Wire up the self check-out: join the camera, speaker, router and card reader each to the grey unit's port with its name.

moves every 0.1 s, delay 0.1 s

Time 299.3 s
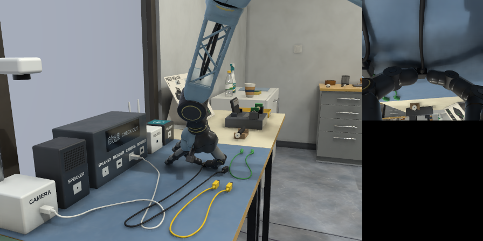C512 R519588502514584552409491541012t500481657i530620661m500516659r470619662e544441401

Rt500503499m500497499r500492506
Ri500494504m500496499r500492505
Ri500498501m500498500r500494504
Rt500503499m500496499
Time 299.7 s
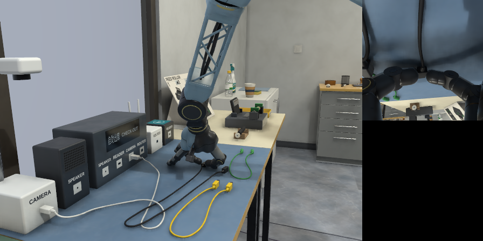C512 R519588502513584552409489541011t500481657i530612667m500515659r470608669e544440400

Rt500504499r500496502
Rm500494498
Rt500505498m500493497
R501501500i500502498r500501499
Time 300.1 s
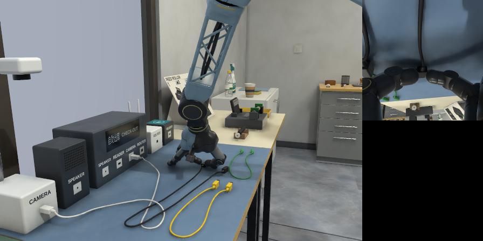C512 R519588502513584552409489541010t500482658i530611668m500515659r470604672e544440400

Rt500506497i500504497m500491496r500504498
Rt500507497r500505497
Rt500507496i500505497m500490495
Rt500508496m500489495
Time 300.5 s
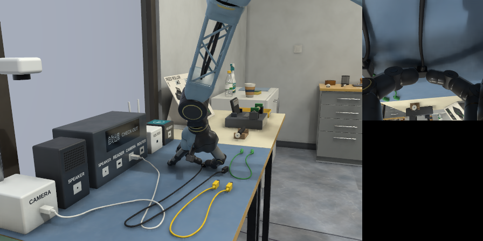C512 R519588502513584552409489541010t500482658i530612667m500515659r470608670e544440400

Rm500488494
R500500500t500509495i500500499m500487494
Ri500497502r500499501
Rt500510495i500495503m500486493
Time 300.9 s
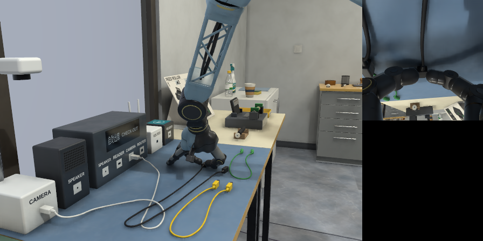C512 R519588502514584552409490541010t500482658i530615665m500515660r470609669e544441400

Rt500510494i500493505m500485492r500498501
hold
Rt500511494i500493504m500483491r500498501
R501499501t500511493i500494503r500498501
R501497501t500512493i500494504m500482490r500497502
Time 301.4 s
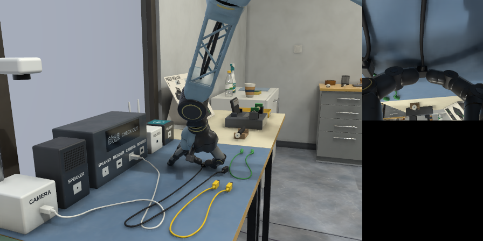C512 R519588502514584552409490541010t500482658i530611668m500515660r470606670e544440400

R500495500i500493504
R500494500t500513492i500494504m500481489r500497502
R500493500
R501493500t500512492i500495503m500482489r500496502
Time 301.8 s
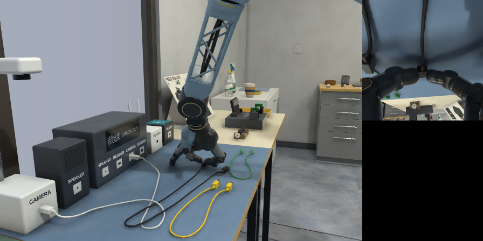C512 R519586502514584552409490541010t500483658i530604672m500515660r470603672e545439400

R500493500t500509495i500494503m500487493r500494503
R500494500t500508495m500488494
R500495501i500495502r500495502
R500497500i500496502
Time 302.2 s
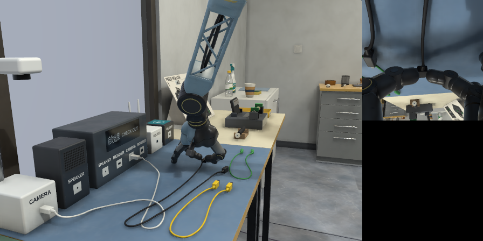C512 R519583502514584552409491541010t500483658i530598675m500515660r470598675e546437400

R500498500
hold
hold
hold
Ri500515492r500513493
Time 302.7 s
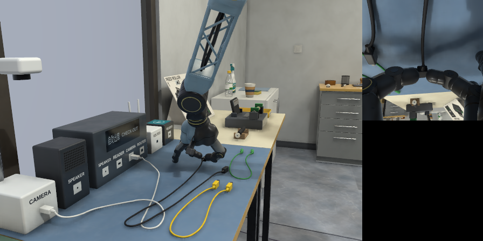C512 R519582502514584552409491541010t500483658i530595677m500515660r470595676e546436400

Rr500515492
Ri500515491r500515491
Ri500514490r500515490
Ri500514489r500514490
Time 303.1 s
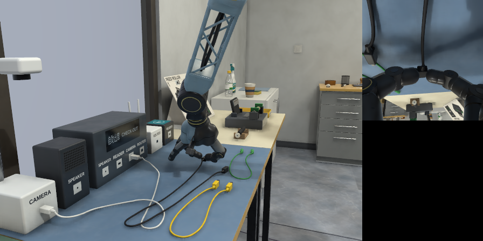C512 R519582502514584552409491541010t500483658i530612667m500515660r470612666e546436400

Ri500513490r500511492
Ri500509493r500509493
Ri500505496
hold
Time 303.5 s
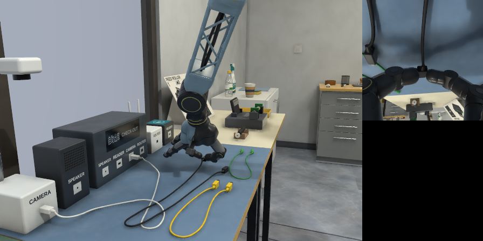C512 R519582502514584552409491541010t500483658i530626656m500515660r470624657e546436400

hold
R501499504500499500500
R502497509500498500500
R504495515500496500500
R505493520500495500500
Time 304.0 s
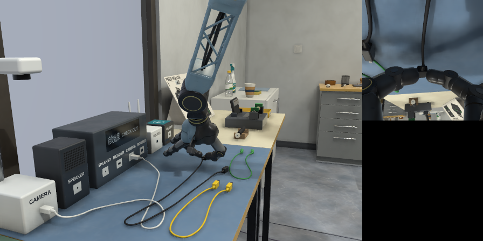C512 R520581505513584552408491538010t500483658i530626656m500515660r470626656e547435403

R506493523500494500500
R506493524500493500500
R505493524500492501500
R504493524500491501500
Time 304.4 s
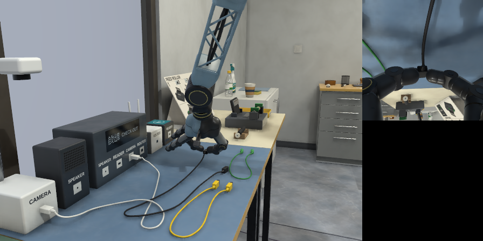C512 R522579515508584553405491529010t500483658i530626656m500515660r470626656e549432410

R504495525500490500500
R503497524500490500500
R502497524500490501500
R502497524500489501500
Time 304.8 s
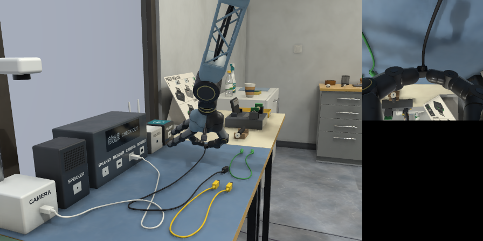C512 R523577524500584554402490516010t500483658i530626656m500515660r470626656e552429420

R502498524500488501500
R501499524499486501500
R500498524499485501500
R500497524500485501500
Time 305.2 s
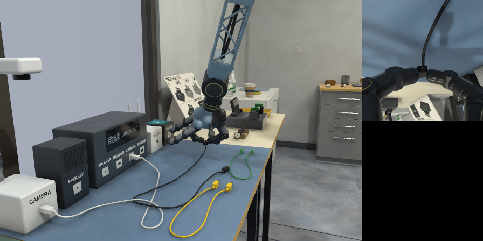C512 R523576534490585552401490497010t500483658i530626656m500515660r470626656e557426433

R500498522500485501500
R499499521500485501500
R499499522499485501500
R499500521499484501500
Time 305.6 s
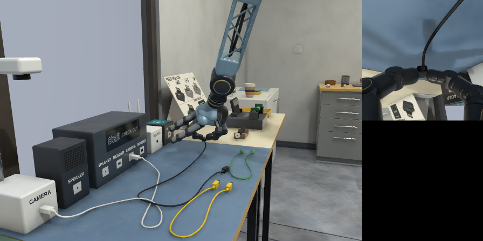C512 R522576543479585549403490476010t500483658i530626656m500515660r470626656e565424448

R499500520499485501500
R498500518500485501500
R496500516500486501500
R496500515499486501500
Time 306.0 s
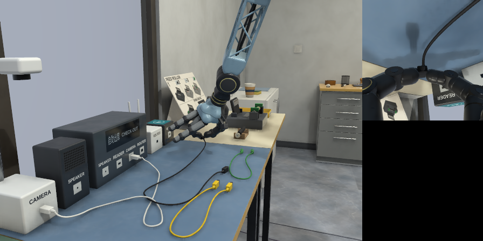C512 R520576550469585544410490457010t500483658i530626656m500515660r470626656e576423464

R496500515499486501500
R497500514499487501500
R496502511499488501500
R496502510499489501500
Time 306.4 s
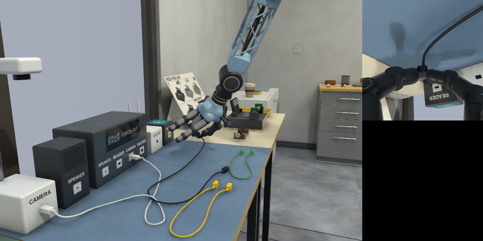C512 R518576556462585537420489441010t500483658i530626656m500515660r470626656e590424480

R496502510499490501500
R495502509499490501500
R495501508500490501500
R496501508500490501500
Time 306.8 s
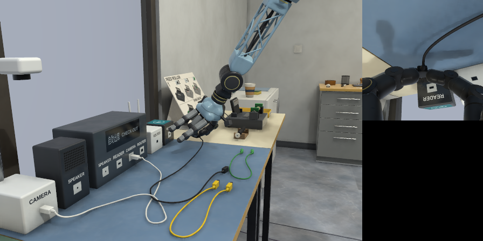C512 R516577559457585531429489431010t500483658i530626656m500515660r470626656e606429495

R494501508499489501500
R494502511499489501500e552535543
R493503513499488502500e548540539
R490503512499486502500
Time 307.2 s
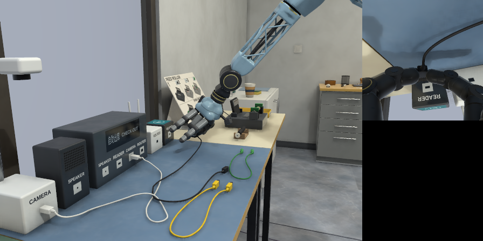C512 R513578563452585524440488421010t500483658i530626656m500515660r470626656e624441511

R489503513499485501500
R488502515500486501500
R485502513500486501500
R484503511500487501500
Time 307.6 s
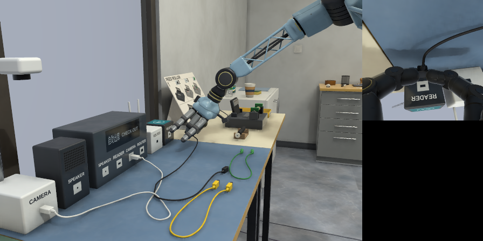C512 R508578568448585513457488410010t500483658i530626656m500515660r470626656e637461522

R486503511499489501500
R488502508499492501500
R492501504500495501500
hold
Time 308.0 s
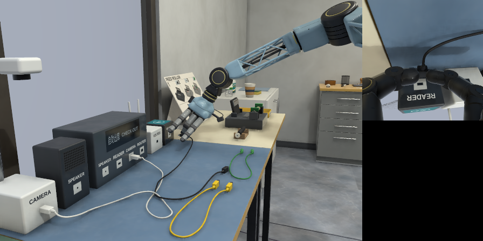C512 R504579572447584506469487406010t500483658i530626656m500515660r470626656e638473526

R499500500
hold
hold
hold
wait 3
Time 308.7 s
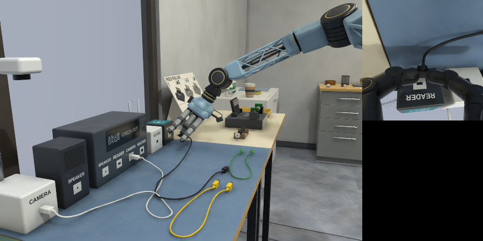C512 R503579572446584506469487406010t500483658i530626656m500515660r470626656e638475526

R499499501
R497499501
R493499502
R491500503
R490500504
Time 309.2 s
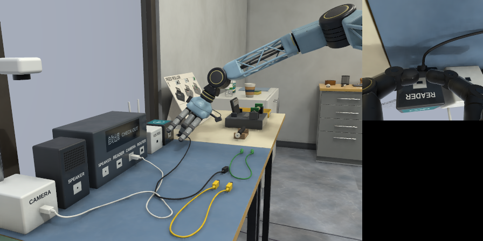C512 R501579573446584506469487406010t500483658i530626656m500515660r470626656e636476526

R490500504
R489499503
R490499504
R492499503500500499500
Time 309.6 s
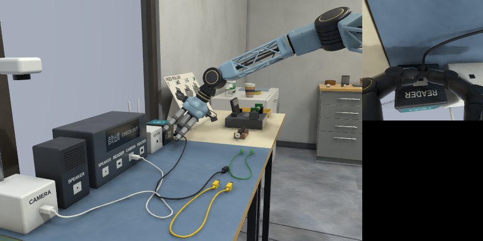C512 R497579574446584506469487406010t500483658i530626656m500515660r470626656e632478526

R495499502
R497499500500500500500
hold
hold
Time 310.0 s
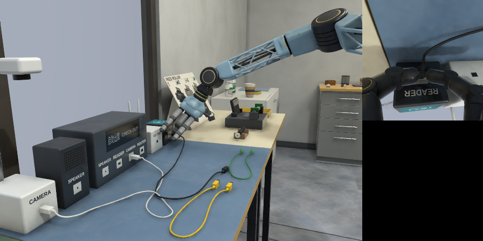C512 R495579575447584506469487406009t500483658i530626656m500515660r470626656e630479525

hold
hold
R500500500
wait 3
R499500500
hold
R498500501
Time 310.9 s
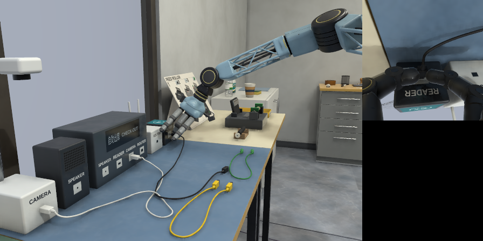C512 R495579575447584506469487406009t500483658i530626656m500515660r470626656e630479525

hold
R498500501
hold
R498500500
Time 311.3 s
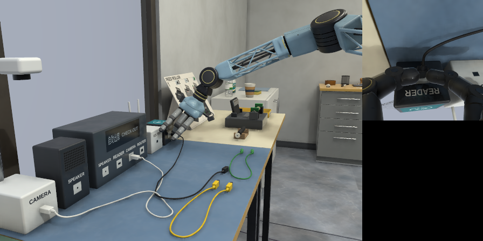C512 R495579575447584506469487406009t500483658i530626656m500515660r470626656e629479525

R498500501
R497500501
hold
hold
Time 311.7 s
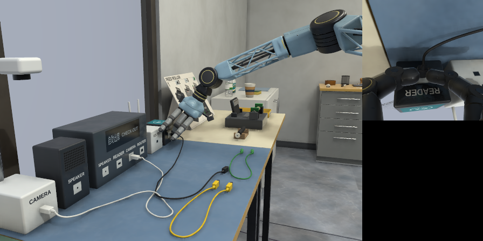C512 R494579576447584506469487406009t500483658i530626656m500515660r470626656e629480525

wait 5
R498499500
R498498499
hold
hold
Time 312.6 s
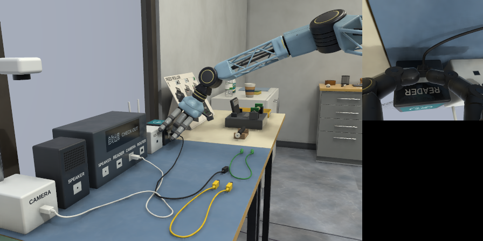C512 R494579575447584506469487406009t500483658i530626656m500515660r470626656e628479525

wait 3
R496500500
R495500501
R495500501
hold
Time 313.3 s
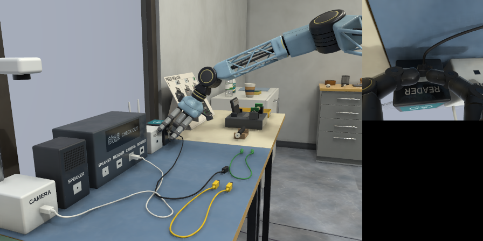C512 R493579576447584506469487406009t500483657i530626656m500516661r470626656e628480525

hold
hold
hold
hold
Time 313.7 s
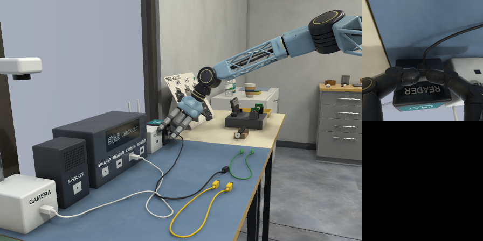C512 R493579576447584506469487406009t500483657i530626656m500515661r470626656e627480525

hold
hold
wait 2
R499500500500498500500
R499500500500496500500
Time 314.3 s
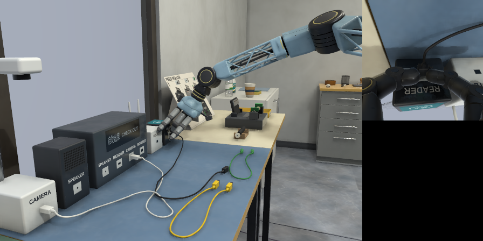C512 R493579576447584505470487406008t500484657i530626656m500515661r470626656e627480525

R499501500500496500500
R499501500500496500500
R499500500500497500500
R499500500
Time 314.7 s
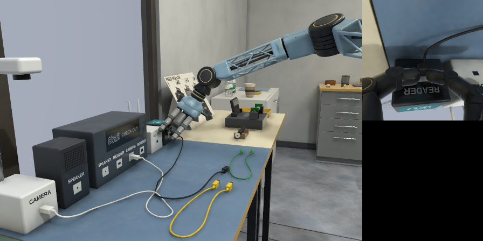C512 R493579576446584502475487404008t500484657i530626656m500515661r470626656e628483526

hold
hold
R497500500
R495500501
hold
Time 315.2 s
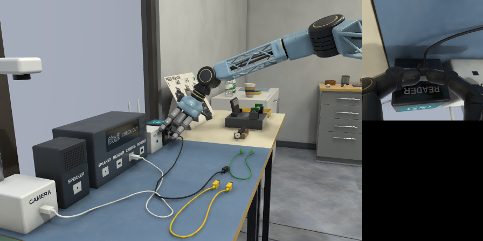C512 R492579576446584502475487404009t500484657i530626656m500516661r470626656e627483525

hold
hold
hold
hold
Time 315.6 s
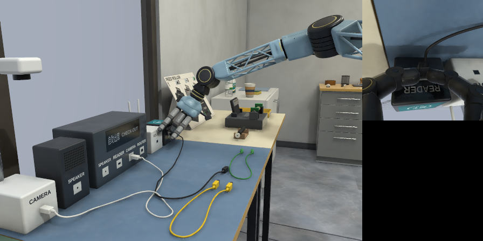C512 R492579576446584502475487404009t500484657i530626656m500516661r470626656e627484525

hold
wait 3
Rt500500501i500498502m500496498r500498502
Rt500501500i500495505m500495497r500495505
Ri500492507m500494497r500492507
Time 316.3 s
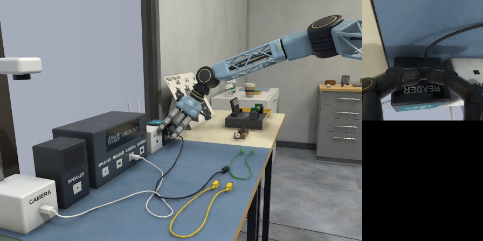C512 R492579576446584502475487404008t500484657i530625657m500515661r470625656e627484525

Ri500492507m500495498r500492507
Ri500493505m500495497r500493505
Ri500496503m500496498
hold
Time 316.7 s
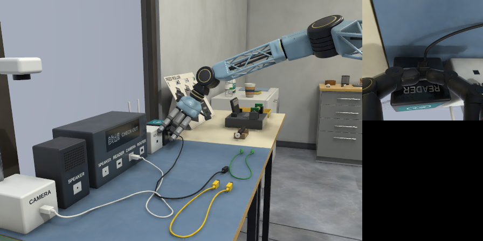C512 R492579576446584502475487404008t500483657i530616665m500515661r470616664e627484525

Rt500502499i500495503m500495497r500493505
R500501500i500494504m500494497r500492505
R501501500t500503499i500493505r500492505
R502501500i500492505m500493497r500492505
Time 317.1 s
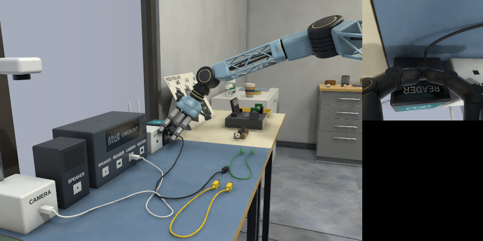C512 R492579576446584502476487404008t500483657i530610668m500515661r470612667e627484525

R503500499i500492505r500492505
R503499499t500504498r500492505
R503499499i500495503m500494496r500492505
R503500499i500496502r500492505
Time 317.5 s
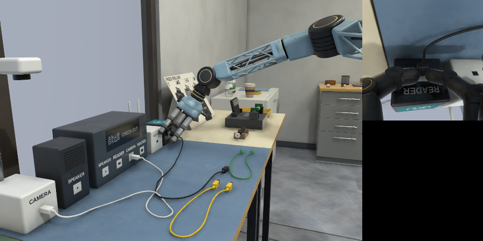C512 R493579576446584502476487404009t500483658i530602673m500515661r470606671e628483526

R503500499r500492504
R503499499i500498501r500493504
Ri500498501
Rt500504498m500494497r500496502
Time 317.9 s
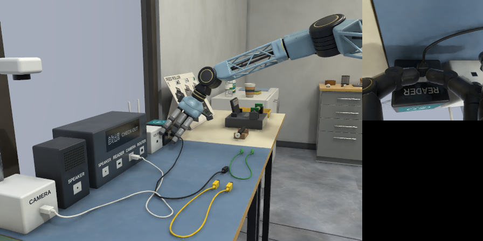C512 R494579576446584502475487404009t500483658i530599675m500515661r470598675e629483526

Rt500503498i500499500m500495497r500499500
Ri500502499r500502498
Rt500504498i500503498r500504498
Rt500505497i500504498m500492496r500504498
Rt500509495i500503498m500486492r500503498
Rt500508495i500499500m500487493r500498501
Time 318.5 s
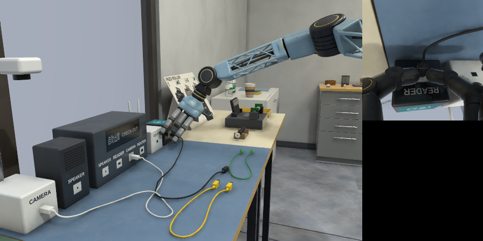C512 R494579576446584502475487404009t500483658i530601673m500515661r470601673e629483526

Rt500509495i500496502r500496502
Ri500495502r500495503
Ri500496502r500496502
Ri500497501
Rt500510494m500484491
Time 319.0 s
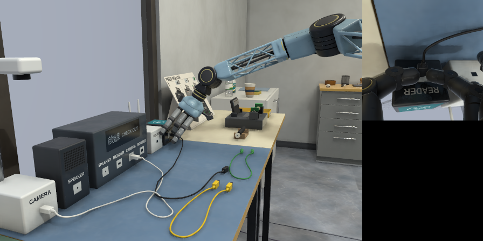C512 R494579576446584502475487404009t500483658i530595676m500515662r470597675e629483526

Rt500512493m500481489r500498501
Rt500513492m500480488
Ri500513493r500514492
Ri500515492r500515491
Ri500515491r500515491
Ri500515490r500514490
Ri500513490r500514490
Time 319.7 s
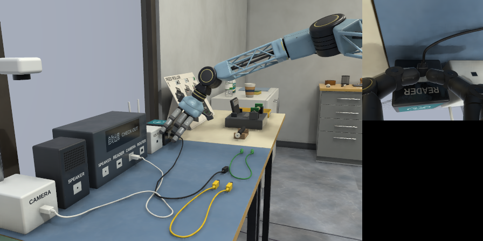C512 R494579576446584502475487404009t500483658i530610668m500515662r470612667e629483526

Ri500510493r500511491
Ri500507495r500508494
Ri500504497
hold
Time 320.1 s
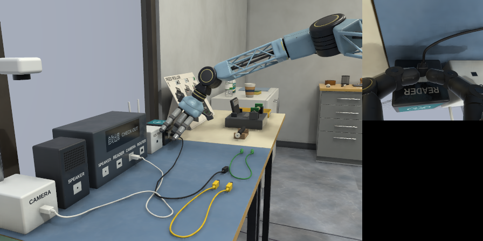C512 R494579576446584502475487404009t500483658i530624658m500515662r470625656e629483526

hold
R500498500
R499497500
hold
hold
